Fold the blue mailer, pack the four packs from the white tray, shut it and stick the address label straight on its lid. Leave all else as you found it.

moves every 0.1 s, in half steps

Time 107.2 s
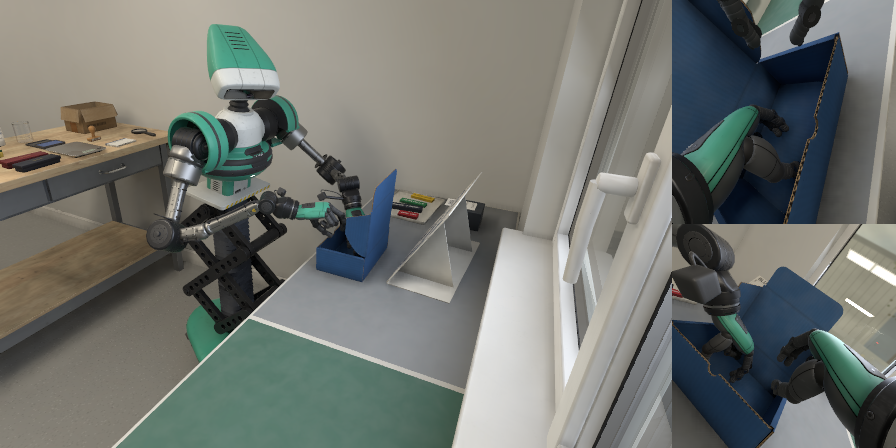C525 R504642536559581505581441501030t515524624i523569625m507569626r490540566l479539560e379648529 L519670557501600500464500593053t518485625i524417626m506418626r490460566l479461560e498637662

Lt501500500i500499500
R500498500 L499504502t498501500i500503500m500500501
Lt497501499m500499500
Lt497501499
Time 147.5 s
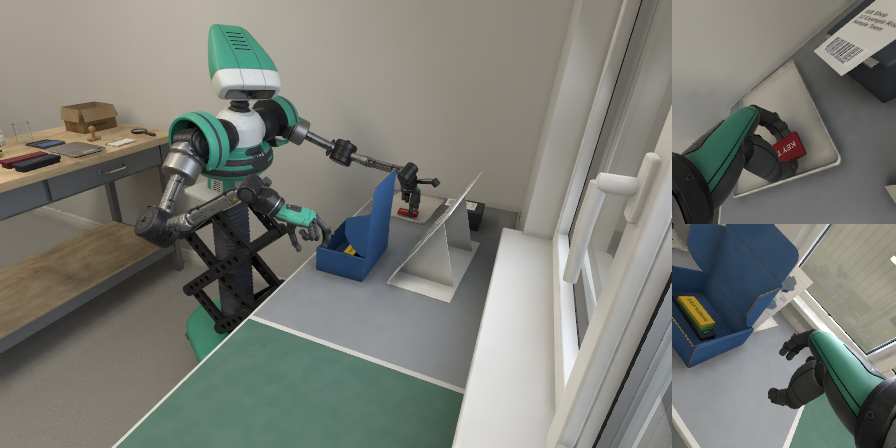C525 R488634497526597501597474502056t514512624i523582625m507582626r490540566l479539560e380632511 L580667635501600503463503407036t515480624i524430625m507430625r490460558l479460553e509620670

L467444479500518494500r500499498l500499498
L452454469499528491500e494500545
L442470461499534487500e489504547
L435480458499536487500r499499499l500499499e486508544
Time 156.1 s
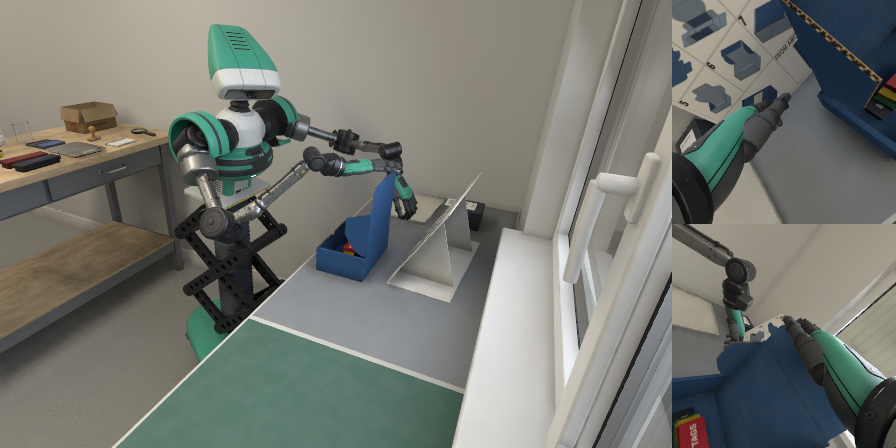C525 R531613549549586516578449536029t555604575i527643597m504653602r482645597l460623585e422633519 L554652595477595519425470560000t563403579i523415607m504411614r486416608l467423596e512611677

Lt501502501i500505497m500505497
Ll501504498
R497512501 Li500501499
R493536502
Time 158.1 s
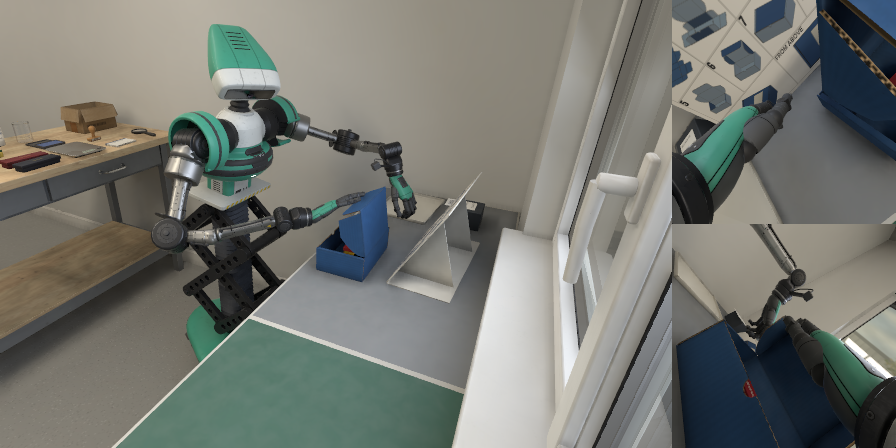C525 R515646556582557502549428549029t555604575i527643597m505652604r483645597l461620589e384645523 L554652595477595519425470560000t564405580i523420605m504416611r487422606l468432591e512611677

Rm500499501l500503495
R493504502502500505500l500504494 L499502487
R479506509506500513500m500498502l499504493 L497508463
R470506512507500520500m500498502l499504493 L493510444
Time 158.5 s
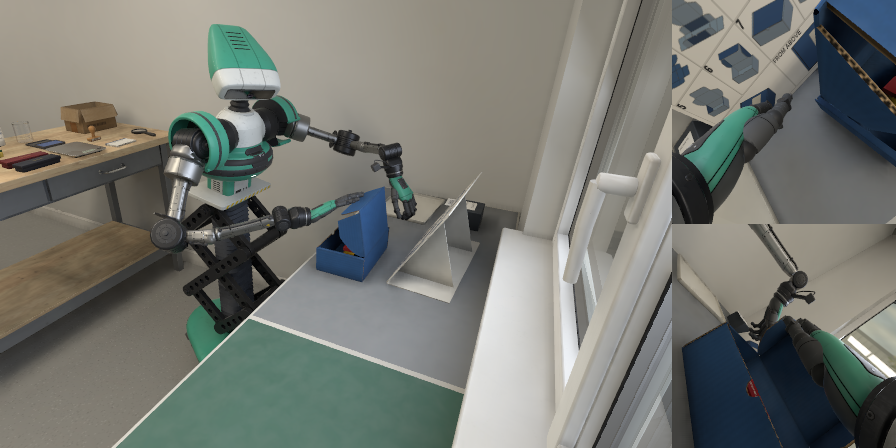C525 R513647557580560503552429548029t555604575i527643597m504653602r483645597l460622586e382646524 L554653591476595519425470560000t564405580i523420605m504416611r487422606l468432591e512611674

R465506513507500522500l499505492 L494510438
R465504513508500524500m500498502l500502497 L486510429
R466500515512500530500r500499501l500501499e491514524 L469512413e500498432
R465498514513500533500m501498503 L454512406e495498428
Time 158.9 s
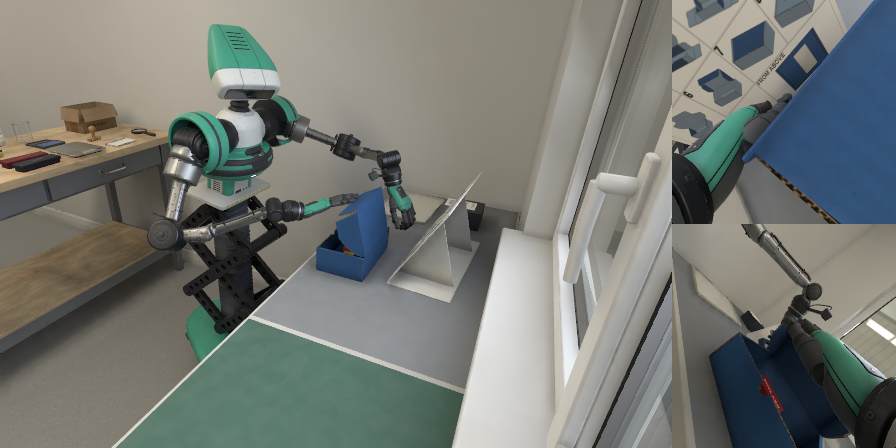C525 R505648560568573508564436543029t555604575i527643597m504653602r482646596l460624584e378649529 L550655576476595519426470560000t564405580i523420605m504416611r487422606l468432591e512611661

R465500514513500533500m501499502l499500500 L451512404e490500426
R467506513512500530500m500501499r500499502l500499500 L451516421498500495500
R469510514510500525500m500502498r500498503l500499501 L452516446492500486500
R470520512507500522500r500498503l500499501 L461516473485500477500t500499500
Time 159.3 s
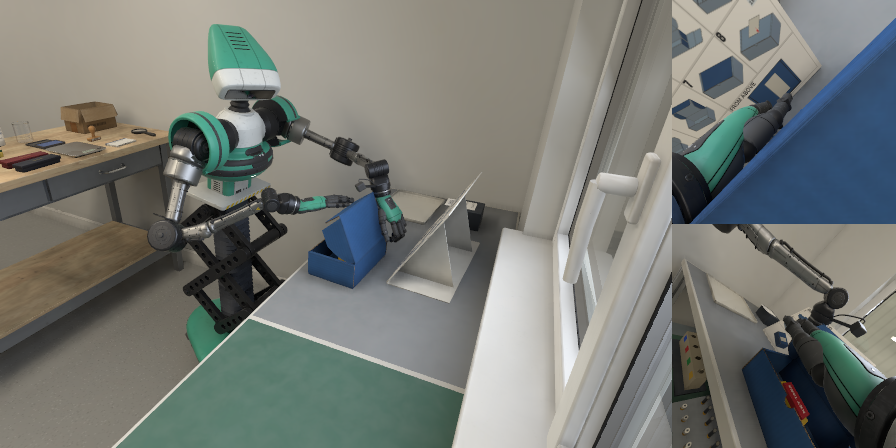C525 R497649563552584515576447537029t555604575i527643597m504653603r482646596l460624585e377649530 L540658559480597516425474560000t564405580i523420605m504416611r487422606l468432591e510613650

R474528514506500517500r500498503l500499501 L474516495481500471500
R479534511507500515500 L485516505480500469500
R484536509505500515500 L492518505478500468500
R490528505504500512500 L494516504481500476500t500501500
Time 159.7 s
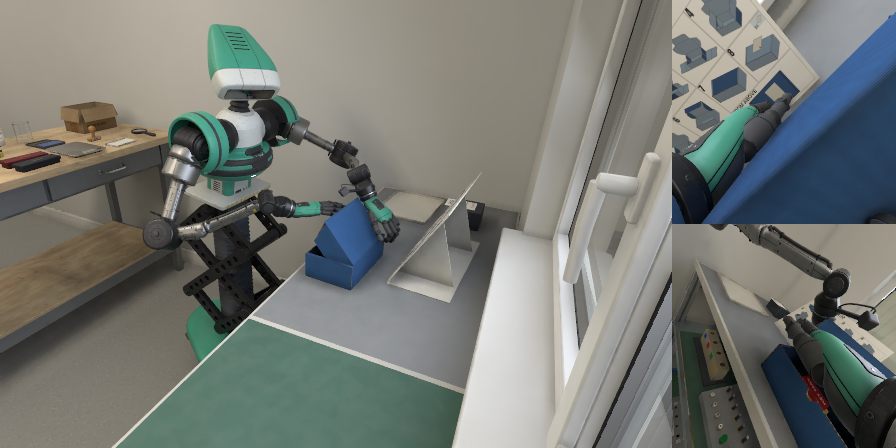C525 R491656566542589519582454534030t555604575i527643597m504654602r483644599l462621588e374649531 L537660558500600500422499562000t564404580i523419605m504416611r487422606l468432591e510618658

R497514501l498502497 L496510505490500486500
Rl498502496
Rr498501499l497502495 L499506504
Rr498501498l497503494
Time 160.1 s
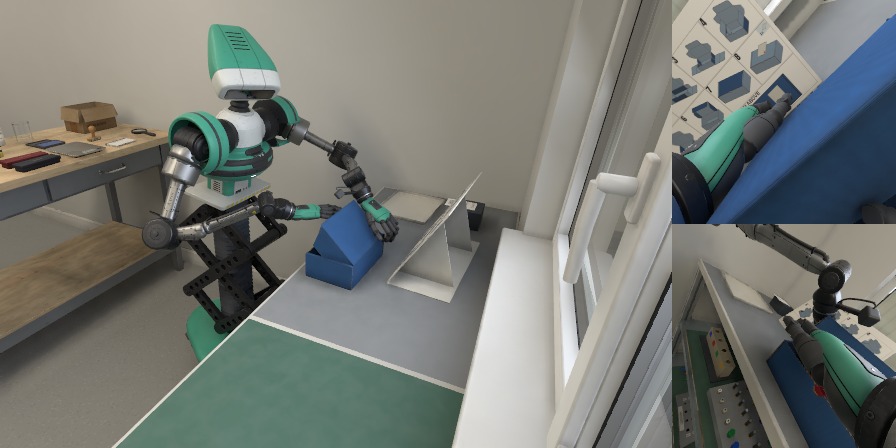C525 R491658566540590520583456534030t555604575i527643597m504654602r483644600l462620589e373649531 L537661558505600496422506562000t564404579i523419605m504416611r487422606l468432591e509619661

R502502501l497504493 L497508501498502495500
R499508502501504503500r498501498l497504492 L498510499493506489500i500501500
R498514506502508505500r498502496l497505492 L496512499489508485500
R497518507502508505500r498502496l496504491 L497512497487508484500
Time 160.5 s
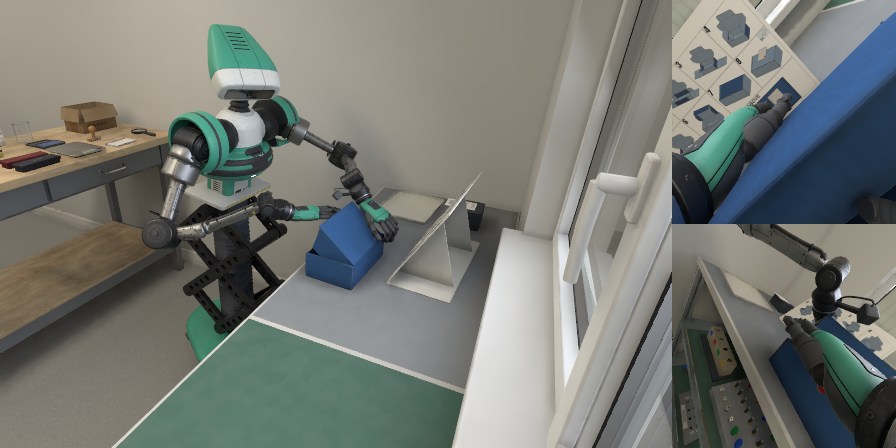C525 R490660567539590519585457532030t555604575i527643597m504654602r483642601l461624583e372649533 L537661557510599492424513564000t564405579i523420605m504416611r487422606l468432591e509621663

R497518507503506503500r498503495l496504492 L497514497487506482500t500500501
R496518505r498503494l497501495 L495514496486504482500
R495516502r499504493l498501498 L495514496486502482500e491514518
R495516502r499505492l498500500 L496516494486500482500
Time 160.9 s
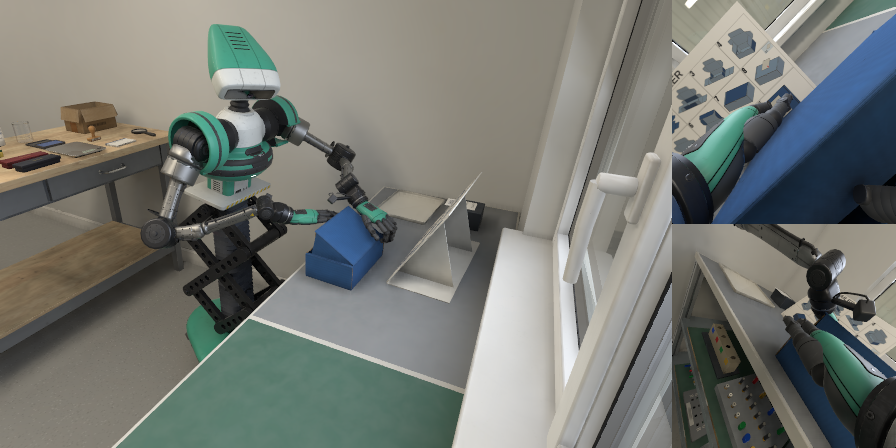C525 R488664569537591519586458529030t555604575i527643597m504654602r482643600l459625578e370650536 L537662555520596481428527564000t564405580i523420605m504416611r487422606l468432591e507623666

R497512501r499505491l498500501 L497514497489500483500
R500506500r499505490l499500501
Rr499506488l499500501 L497510501t501500499
Rr498506490l499500501
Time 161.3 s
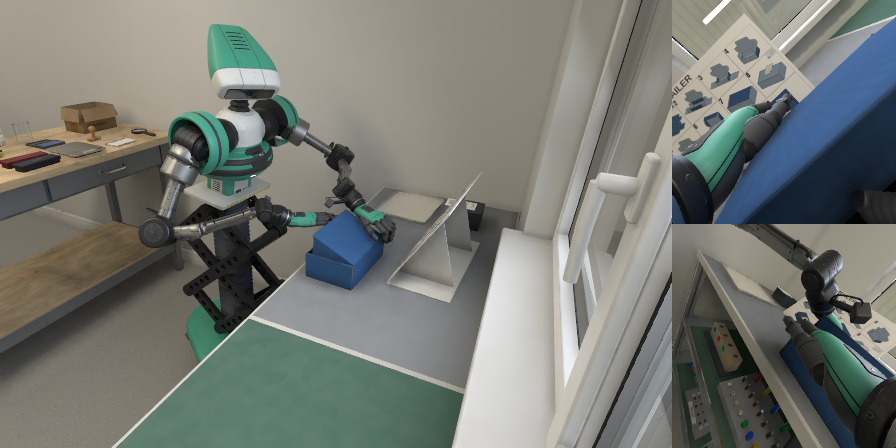C525 R487666569537591519586458529030t555604575i527643597m504654602r483647592l459625581e368649536 L537663554525594476430535563000t564404580i523420605m504416611r487422606l468432591e506625668

Rr498502497l500500501
R488496504499500497500r498500500l500500501 L498510499497498492500
R458496514r498500501 L496512499490498486500
R449508515498500495500r498500501l500500501 L496514499487500482500
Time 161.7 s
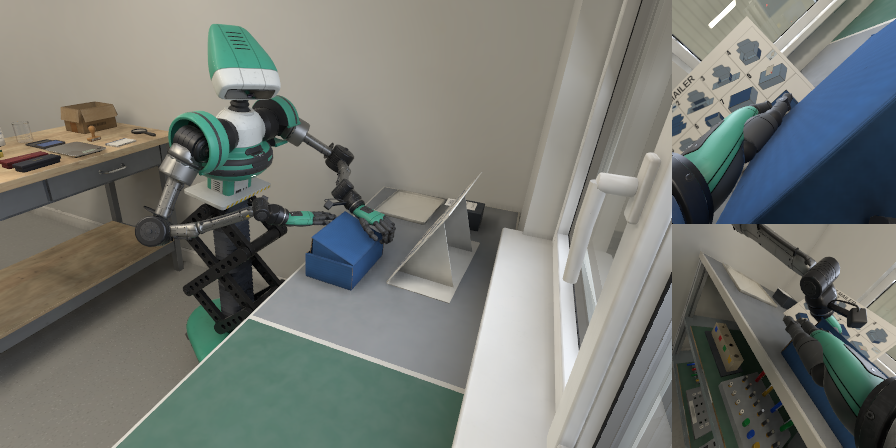C525 R483666571538591519586458529030t555604575i527643597m504654602r482649590l459625582e364648537 L537664554529592473431539561000t565404580i523420605m504416611r487422606l468432591e505626668

R466530506498500495500r500498505l501498503 L500512500486500480500
R482532496500500500500r501497506 L506496500
R488512491504500506500r501497506e491494495 L519468501505498504500
R487478484505500510500e499492487 L525442514509500510500e526458504
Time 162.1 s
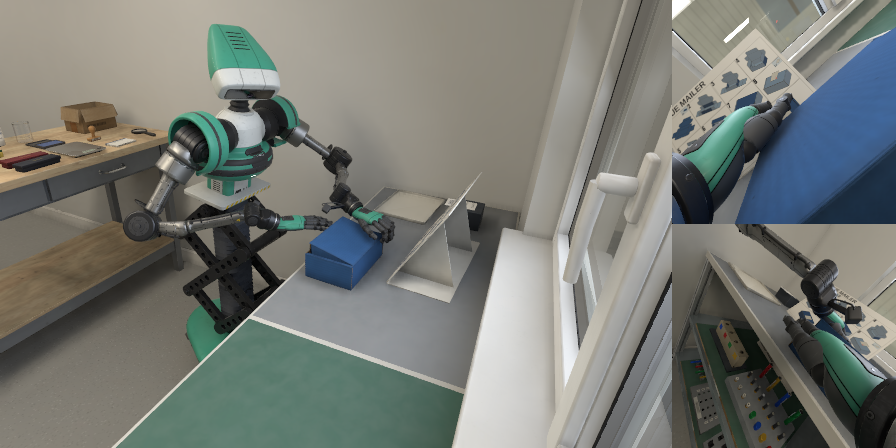C525 R477670571538590519586457529030t555604575i527643597m504654602r482646596l460623585e357644537 L539662553534589470433545559000t565404579i523420605m504416611r487422606l468432591e505627669

R484444479506500513500 L517430534e522458532
R491434467500496513500r500500499 L507438550499500497500e510470548
R503450448491492514500r500501498 L502460550496500494500e500484551
R513462432482488514500r500499500 L505474544494500493500e496490550
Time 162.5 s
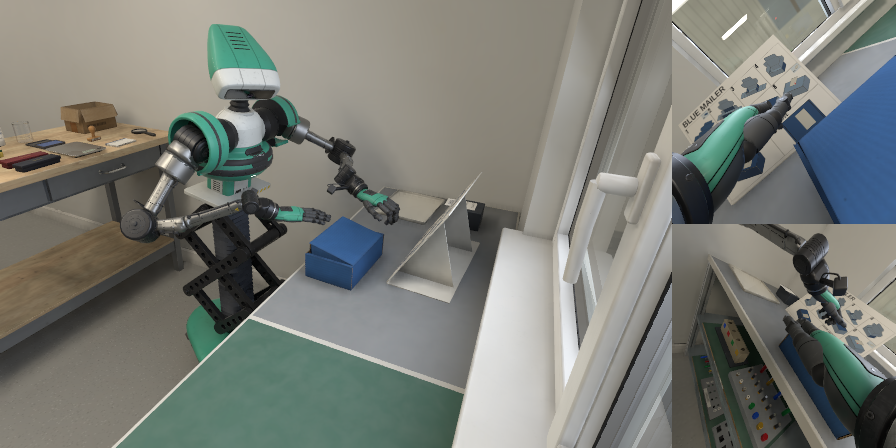C525 R475659563529594519588466532030t555604575i527643597m504654602r482646596l460623585e361640528 L541649562534589470434545559000t565404579i523420605m504416611r487422606l468432591e508621677

R517468425480486514500r500499501 L503482542494500493500e492492548
R518480430484486509500 L501486543494500493500e490492550
R517498438492486503500 L499490549494500493500
R516514446497486501500 L495494554494500493500
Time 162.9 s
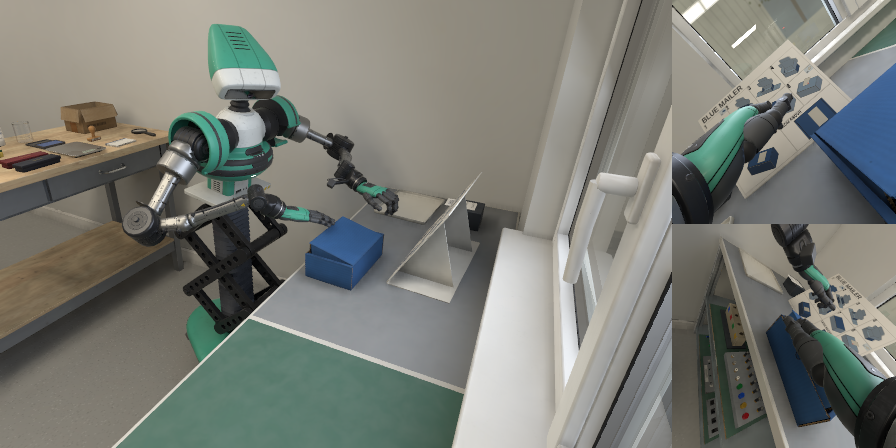C525 R479656548521597511586476544030t555604575i527643597m504654602r482645597l460623585e368634516 L542646571538586466436551557000t565404579i523420605m504416611r487422606l468432591e506619689

R518518447500488500500 L495496554494500493500
R514526456500490500500m500499500 L496500562493500491500
R507536475499492502500 L494500579492500488500
R502540488m499497504 L493498592490500488500
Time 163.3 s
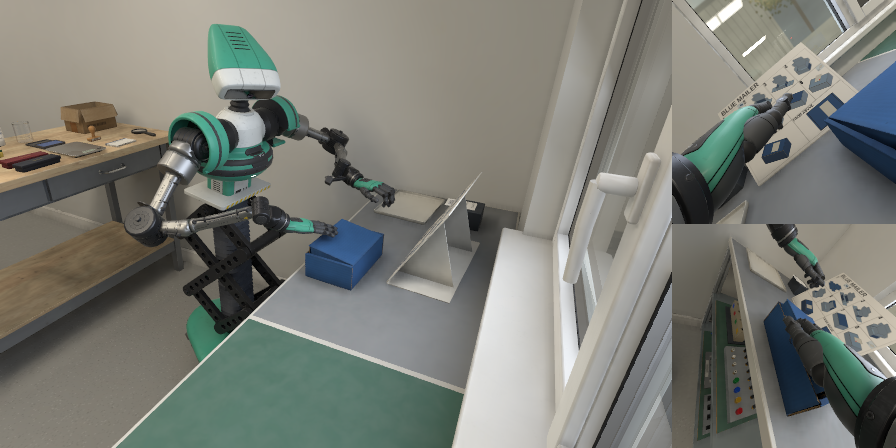C525 R481661539520597513582476552030t555604575i527643597m505655599r482645597l460623585e371634515 L541645585544581461440559554000t565404579i523420605m504416611r487422606l468432591e500616704

R499542491500496500500i500499501m498498503 L492498595488500487500
R498534493i499499501m498498503 L493500574491500490500
R500518496m499497504 L497502535496500494500
R497496492i500499502m499496505 L503496508497498497500
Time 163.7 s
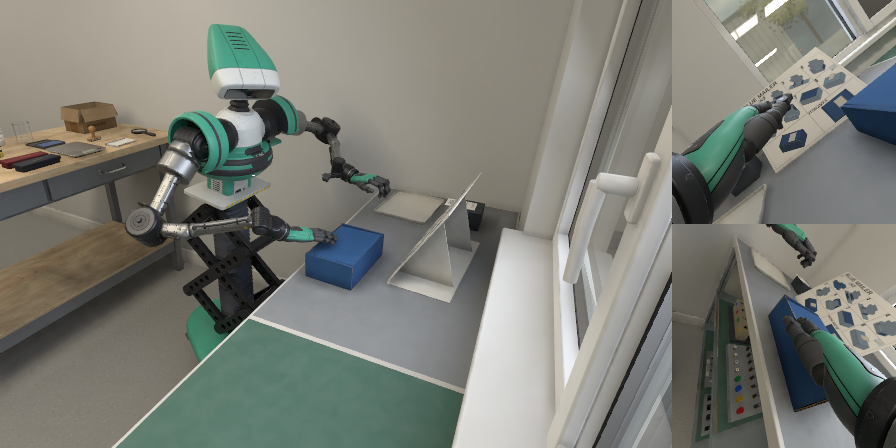C525 R481667538522597514581474553032t555604575i527645594m504656599r482646596l460623585e370635517 L540645600550575456445567550000t565404579i523420605m504416611r487422606l468432591e491609718

R492468482i500497505m499495506 L507488503497500497500
R488444476i500498503m499495505 L508482507496500494500
R486434475m500499500 L505478510495500492500
R487448482499500502500m501502498 L503482510496500494500
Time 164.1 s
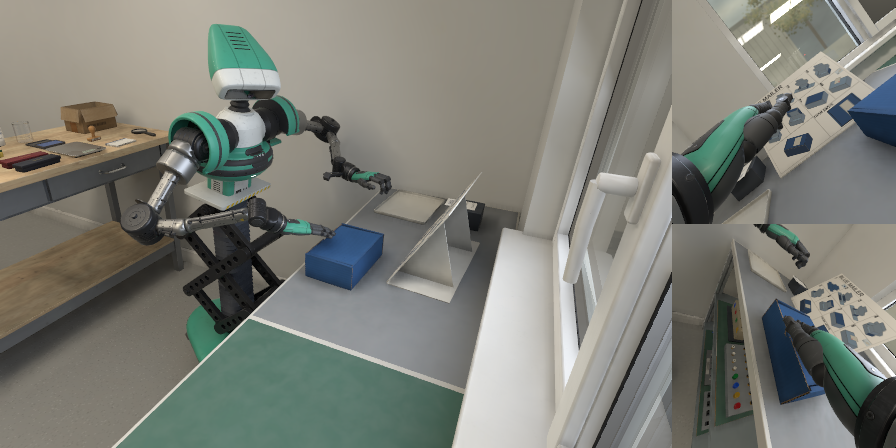C525 R479657534520597514581476553027t555604575i527641600m504650605r482645597l460623585e369631513 L542641602553571453447571547000t565404579i523420605m504416611r487422606l468432591e490607719

R495474492i500499500m501503497
hold
R501500498i500503495
hold
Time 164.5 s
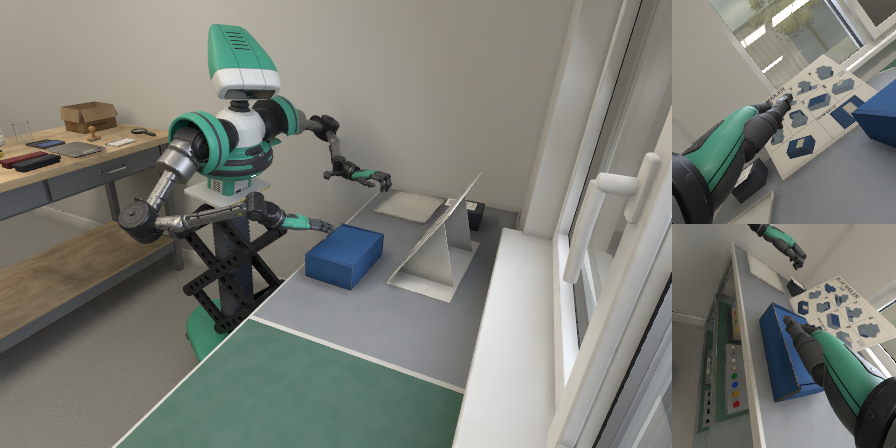C525 R478654532520597513581476553027t555604575i526639603m504653602r482645597l460623585e369629512 L542640602554570453448571547000t565404579i523420605m504416611r487422606l468432591e490607720

Lt502502502i500499502
Lt511522514i500494511m501497503r500504499
Lt505553533i500483518m501494507r501518494l502509497
Ri500499500 Lt477579541i501477515m501484512r502532480l506522487
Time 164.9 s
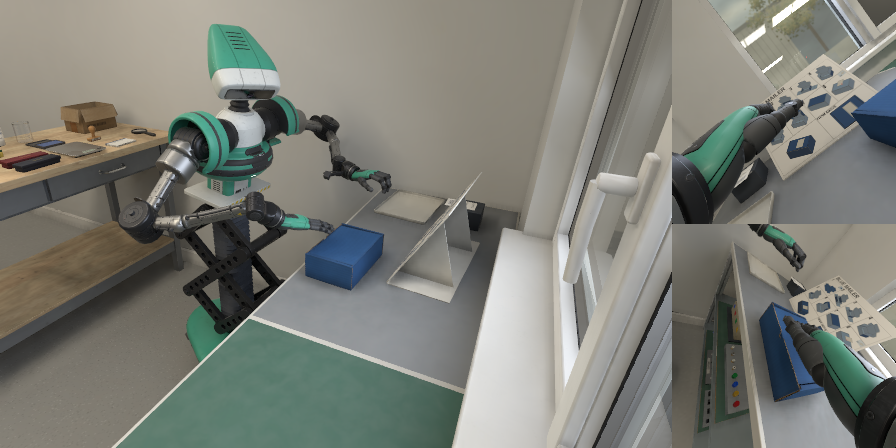C525 R478654532520597513581476553028t555604575i526641601m504653602r482645597l460623585e369629512 L542640602554570453448571547002t575428596i523411618m505412615r487429604l469434590e490607720

Ri501503496 Lt443583527m501483510r503530467l508526476
Lt448554511i500497501m501490505r502517472l512516475
Lt473527498i499500500m501495501l506506484
Lt491510497i500498499r500501494l502501494
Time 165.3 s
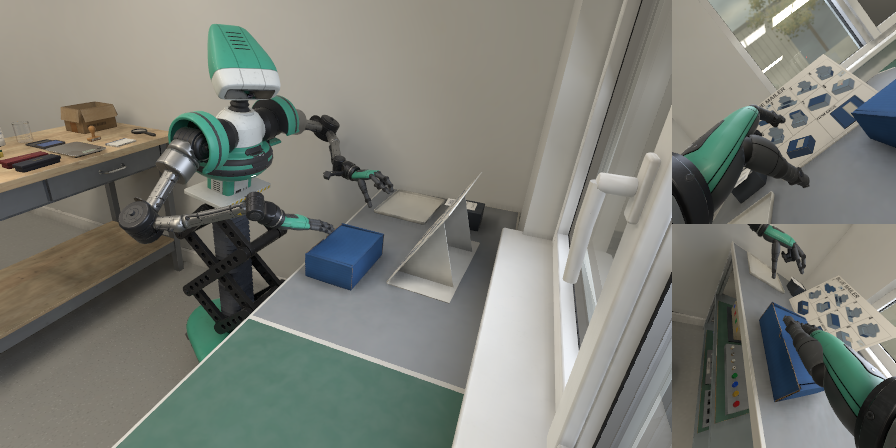C525 R478654532520597513581476553028t555604575i527641601m504653602r482645597l460623585e369629512 L542640602554570453448571547096t520508625i523398626m506396625r490459570l478460563e490607720

Ri500503496 Lt495504499r500501496l501500497
Ri500499500
R503498486497498503500i500503496 L515498510497500501500t498491501i500503500m500506500
R508492452492494510500 L553498531494498504500t499487502i500507500m500511501
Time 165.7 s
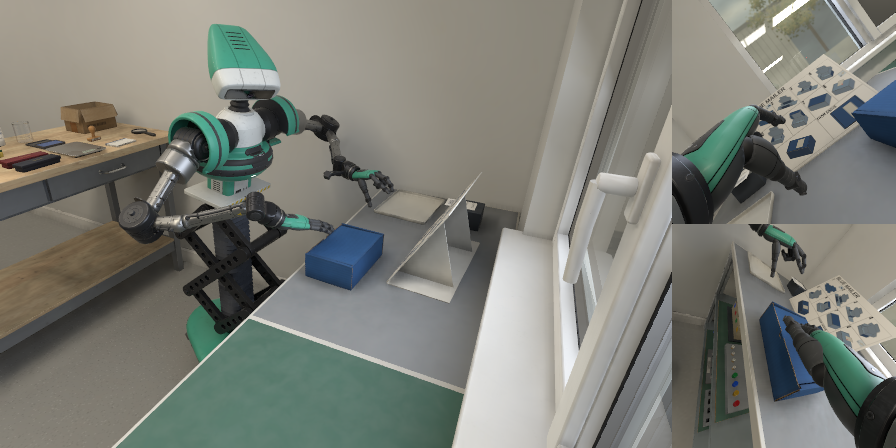C525 R478654531519597513581477554027t555604575i526639602m505653602r482645597l460623585e370629512 L543640603553570453448571546096t515510623i523400626m507396625r490460567l479460560e490606720

R514488422488492515500 L584500549493498506500t500486501i500507499m500513500
R517488408487490517500 L598502558491498507500i501505498m500512500
R517488408487488517500 L598500558491498507500t500497498i501507499m500512500
R517488410487490517500i500499500 L598500558493498508500t499497498i500512500m500512500e501490503
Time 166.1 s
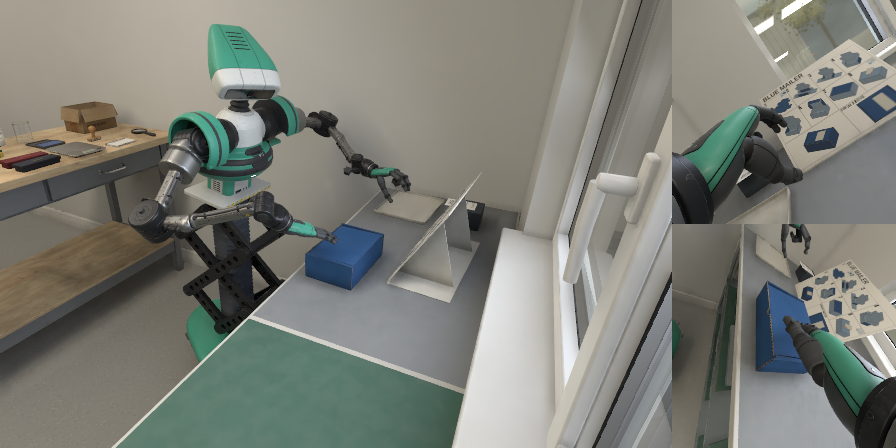C525 R481652515508599506579490560028t555604575i526641600m505653602r482645597l460623585e381625506 L560641612551570450444571542072t516496625i524408625m507411625r490460567l479461560e488602722

R515486409485490516500i500503496 L596500558493498508500t499491499i500513500m500512500e506498496
R515488409485490516500 L596498558491498507500t500488500i500512500m500512500e508512490
R514490424489492513500 L597498556492498505500t500488500i500512500m500510500
R508494460493496508500 L597498556492498505500t500489500i500505500m500505500
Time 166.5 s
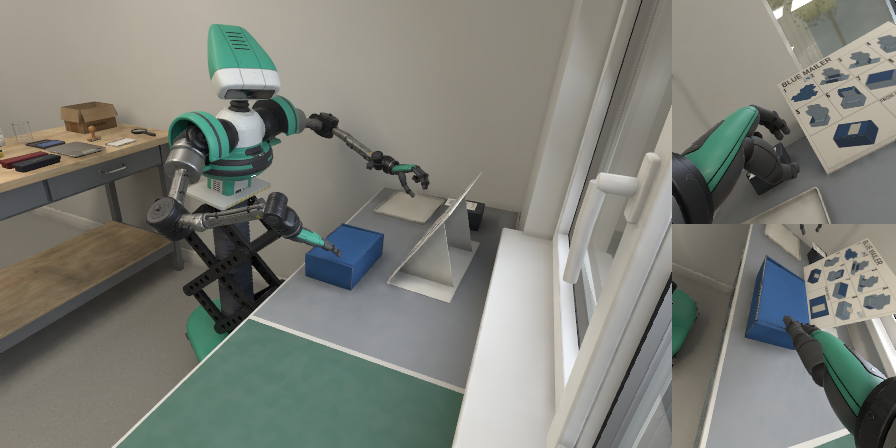C525 R484649494495600497574506567028t555604575i526641600m505653602r482645597l460623585e395621503 L584641625547570446439570538042t515484624i524426625m507428625r490460567l479461560e490605720

Ri500499500 L596500558493498508500t500491500i500504500m500503500
Ri501503496 L594502561493496508500t500498500i500502500m500503500r500500499l500500499
L594500561492496505500i500501500m500501500l500501500
L597500560492498505500t500499500i500501500
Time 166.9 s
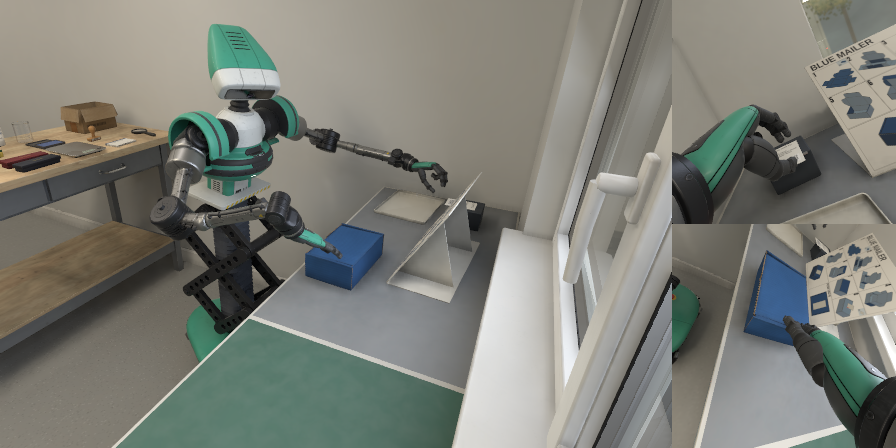C525 R484649493494600495574508567028t555604575i527640601m505653602r482645597l460623585e396620503 L605642638543570443434568532032t515478624i524430625m507432625r490460566l479461559e493620709

Ri500503496 L580500547493498506500t501494499i500503499m500502499r500500499l500500499
L543498523t500498500i500501500m500499500r500500501l501500500
Ri500499500 L512496507m500499500r500500501
Ri500503496 Ll500500501
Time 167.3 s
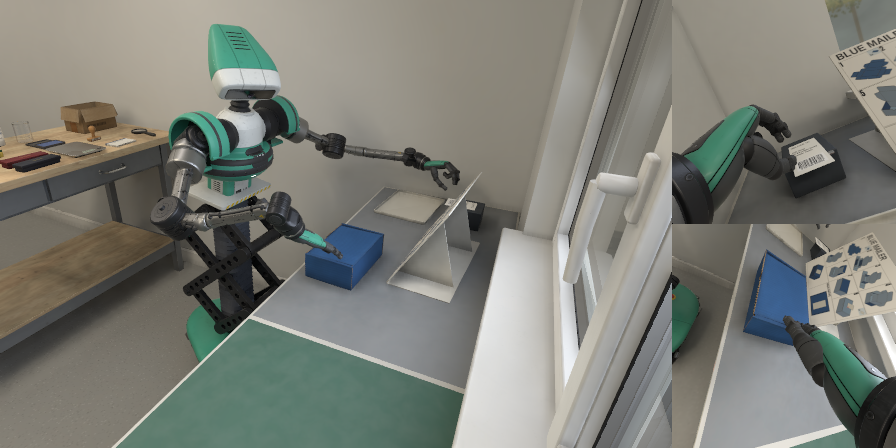C525 R484649492494600495574508567028t555604575i526640602m505653602r482645597l460623585e396620503 L616642644541570441431566530029t515475624i524431625m507431625r490460566l479461559e499621700

hold
hold
L467530485498498489500t500499500i500502500m500501500
L440558473495496474500i500501500
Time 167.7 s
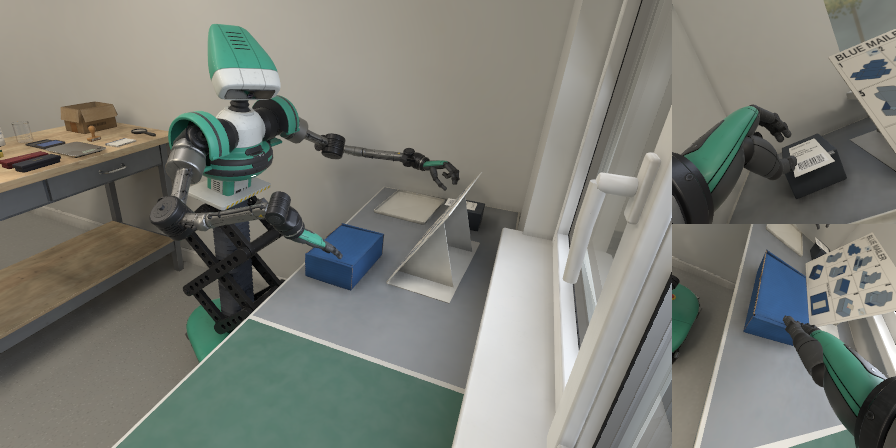C525 R484649492494600495574508567028t555604575i526641600m505653602r482645597l460623585e396620503 L613644643544568441434569529030t515476624i524432625m507431625r490460567l478461560e497624701

Ri500499500 L456564475492494471500t500494499i500503499m500502499r500500498l501500499
Ri501503496 L494552481490496475500t500497500i500502500m500503500r500500499l501500500
L520534482t500497500m500501500l500500499
L530512482498500495500t500501501m500500501r500500501l500500501
